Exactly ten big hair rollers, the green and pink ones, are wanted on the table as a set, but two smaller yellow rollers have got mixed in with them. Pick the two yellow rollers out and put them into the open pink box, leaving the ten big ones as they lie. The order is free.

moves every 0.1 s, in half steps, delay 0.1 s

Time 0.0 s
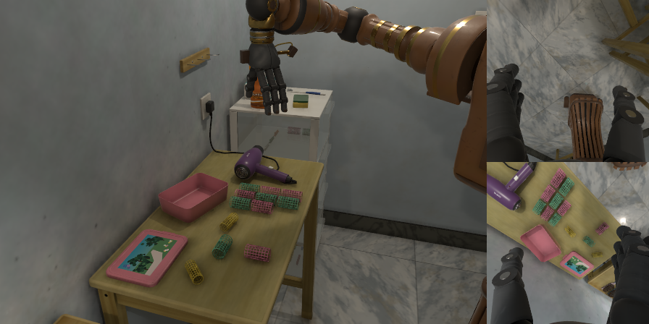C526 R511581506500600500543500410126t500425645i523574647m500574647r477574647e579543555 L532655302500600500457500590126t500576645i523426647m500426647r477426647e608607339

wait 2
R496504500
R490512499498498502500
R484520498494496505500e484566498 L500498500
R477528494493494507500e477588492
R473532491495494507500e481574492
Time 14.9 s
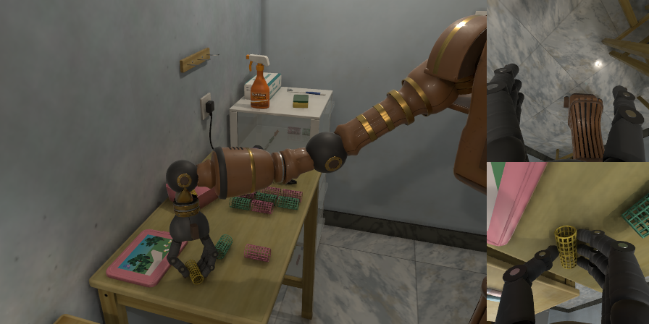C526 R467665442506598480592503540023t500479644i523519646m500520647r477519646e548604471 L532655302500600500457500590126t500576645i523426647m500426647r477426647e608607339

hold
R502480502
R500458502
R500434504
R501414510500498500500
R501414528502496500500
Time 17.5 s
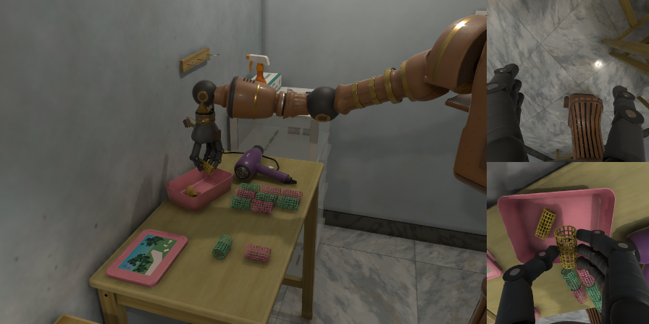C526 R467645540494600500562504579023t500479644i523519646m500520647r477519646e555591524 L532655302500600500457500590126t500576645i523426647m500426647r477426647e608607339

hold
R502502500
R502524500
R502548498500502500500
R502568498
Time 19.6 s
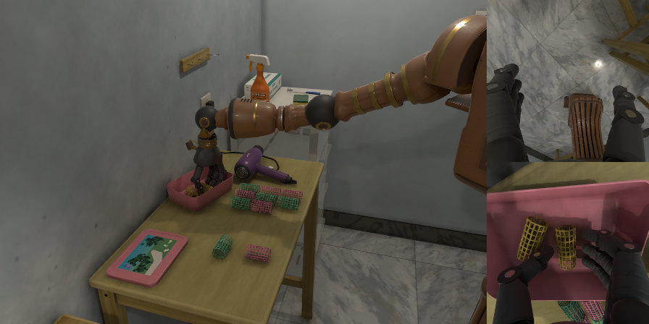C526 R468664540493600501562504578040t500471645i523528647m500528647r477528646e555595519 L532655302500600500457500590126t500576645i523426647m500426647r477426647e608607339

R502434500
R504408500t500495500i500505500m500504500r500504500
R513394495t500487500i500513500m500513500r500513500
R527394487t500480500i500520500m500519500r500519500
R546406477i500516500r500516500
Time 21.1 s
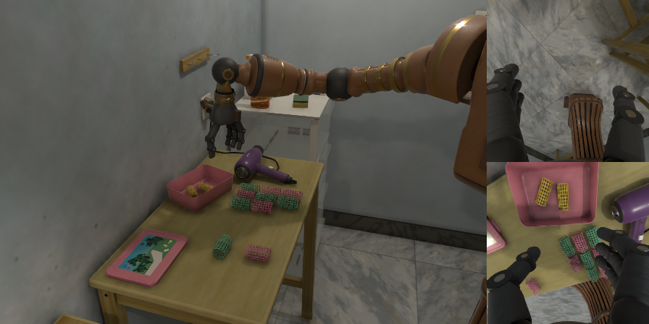C526 R483626532493600501562504578079t500451645i523548647m500547647r477548646e570583544 L532655302500600500457500590126t500576645i523426647m500426647r477426647e608607339

hold
hold
hold
hold
hold
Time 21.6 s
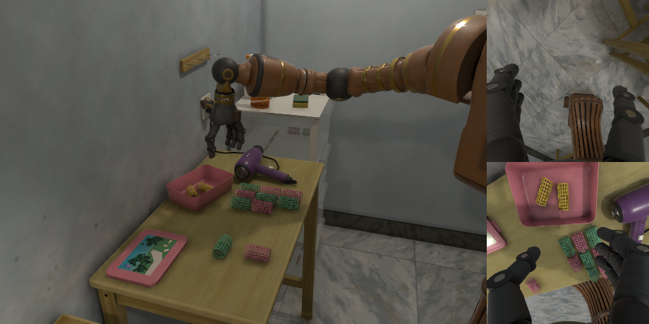C526 R483626532493600501562504578079t500451645i523548647m500547647r477548646e570583544 L532655302500600500457500590126t500576645i523426647m500426647r477426647e608607339

hold
hold
hold
hold
hold
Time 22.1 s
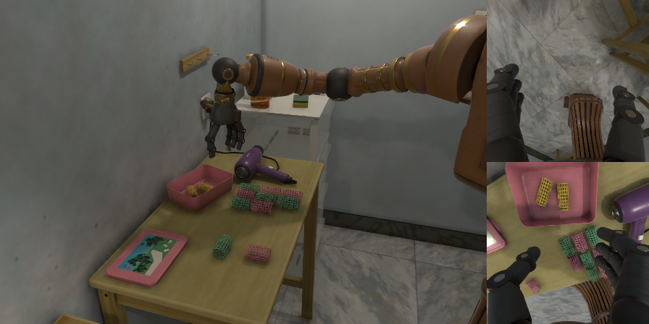C526 R483626532493600501562504578079t500451645i523548647m500547647r477548646e570583544 L532655302500600500457500590126t500576645i523426647m500426647r477426647e608607339

done
